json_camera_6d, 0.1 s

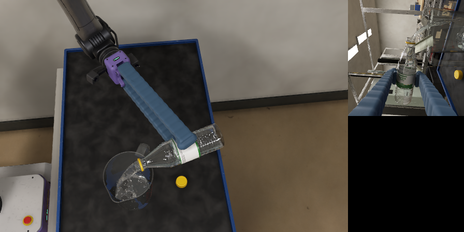R 23 69 828, 60 70 -39, 3 47 88, 59. Camera 1897, 2 -50 -87
{"arm": {"position": [0.023, 0.069, 0.828], "rotation": [-0.799, 0.541, -0.262, 0.031, 0.472, 0.881], "gripper": 0.059}}

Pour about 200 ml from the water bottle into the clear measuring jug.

{"arm": {"position": [0.023, 0.068, 0.828], "rotation": [-0.799, 0.541, -0.263, 0.030, 0.473, 0.881], "gripper": 0.049}}
